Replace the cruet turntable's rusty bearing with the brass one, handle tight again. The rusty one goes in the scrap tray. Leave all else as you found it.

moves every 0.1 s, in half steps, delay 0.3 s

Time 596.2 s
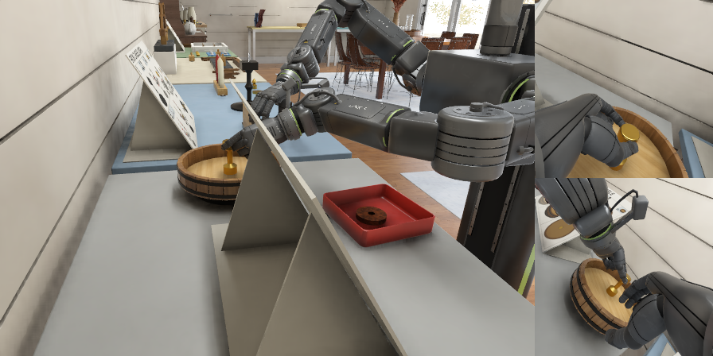C524 R500564468479594473442466426040t513513605i518565605m504565605r490565602l477568592e554497556 L481565441430550550558500581011t514475604i512441603m505463553r491465548l482466543e572542379

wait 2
L502496492500504500500e504492494
L500496492500508500500
L500496492500512500500
L500496492500512500500
L500496490500512500500
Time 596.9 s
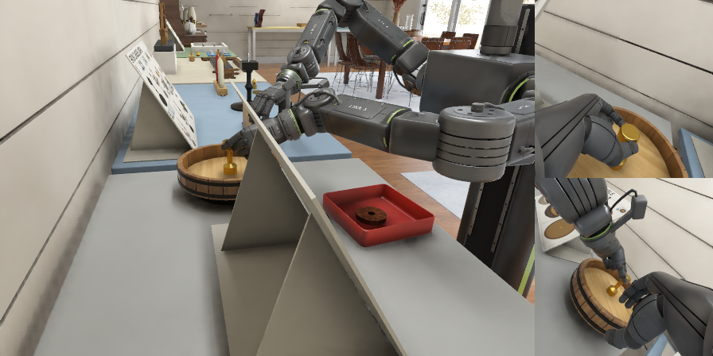C524 R500564468479594473442466426040t513513605i518565605m504565605r490565602l477568592e554497556 L481565441430550551559500581012t514475604i512440603m505462552r491464547l482465543e573542379

L500496490500512502500
hold
hold
hold
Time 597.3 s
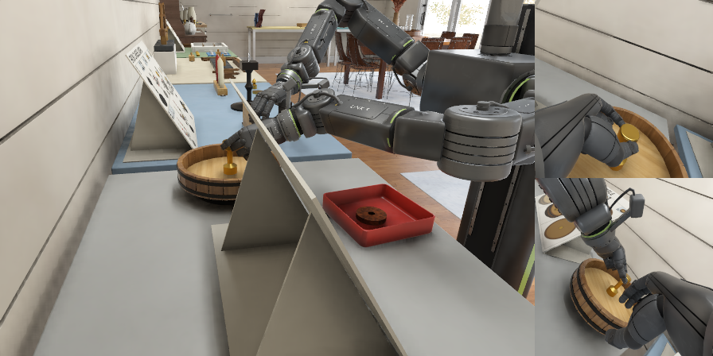C524 R500564468479594473442466426040t513513605i518565605m504565605r490565602l477568592e554497556 L481565441434551556564500576012t514476604i512441603m505462552r491464547l482465543e574541377

hold
L502496492500504500500
L502496494500508500500
L500496492500510500500
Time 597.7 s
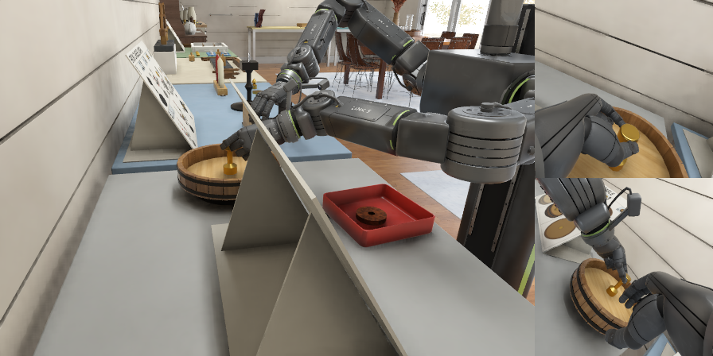C524 R500564468479594473442466426040t513513605i518565605m504565605r490565602l477568592e554497556 L481565441435550557566500575012t514476604i512441603m505462552r491464547l482465543e574542377

L500494492500512500500
L500494492500512500500
L500494492500512500500
hold
